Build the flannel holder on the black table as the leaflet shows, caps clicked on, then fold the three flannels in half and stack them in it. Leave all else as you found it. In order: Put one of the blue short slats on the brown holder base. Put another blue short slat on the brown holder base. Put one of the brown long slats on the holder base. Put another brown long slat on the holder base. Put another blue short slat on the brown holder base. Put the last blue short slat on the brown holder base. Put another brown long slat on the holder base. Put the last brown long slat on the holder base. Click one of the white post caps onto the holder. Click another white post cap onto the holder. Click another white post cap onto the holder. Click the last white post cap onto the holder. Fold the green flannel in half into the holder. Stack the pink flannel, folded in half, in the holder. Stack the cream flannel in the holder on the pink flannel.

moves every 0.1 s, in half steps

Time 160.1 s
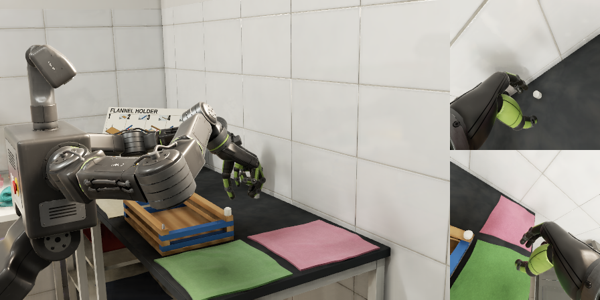C512 R512590549499600500596501528034t515522624i524571626m506572625r490540566l479539559e474557469 L520619676500600500412500452060t515491624i523416625m506416625r490460566l479461560e422582672

R540494433500516500500 L522520483
R540494433498516499500 L517514487
R540494433498516499500
R528494449500512500500
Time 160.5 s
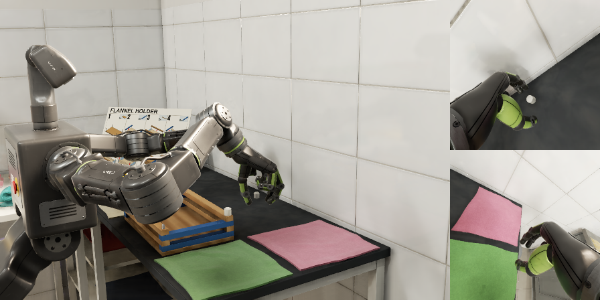C512 R521589534499600500599501517034t515522624i524571626m506572625r490540566l479539559e468561463 L523622673500600501412500452060t515491624i523416625m506416625r490460566l479461560e425582667

R510494476 L496498502
hold
hold
R499498502
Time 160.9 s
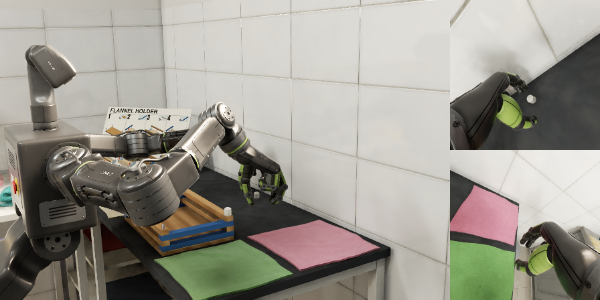C512 R522589533499600500599501515034t515522624i524571626m506572625r490540566l479539559e467562462 L523622674500600500412500452060t515491624i523416625m506416625r490460566l479461560e425583667

hold
R497498501
L496498502
L495498504
hold
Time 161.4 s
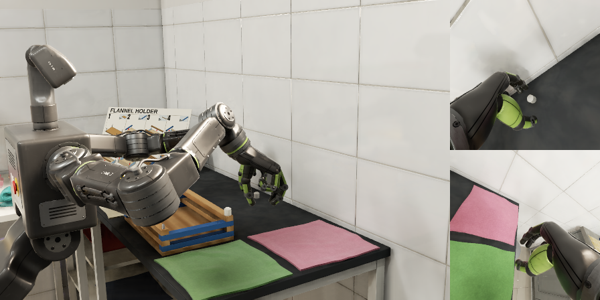C512 R522589533499600500599501515034t515522624i524571626m506572625r490540566l479539559e467562462 L523622674500600501412500452060t515491624i523416625m506416625r490460566l479461560e425583668

hold
hold
L500512500
L501526498
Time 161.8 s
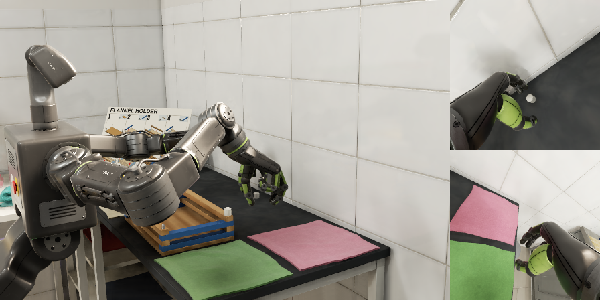C512 R522589533499600500599501515034t515522624i524571626m506572625r490540566l479539559e467562462 L523624674500600500412500452060t515491624i523416625m506416625r490460566l479461560e425583667

L500526500
L499518502e501502498
L496516502
L496514502
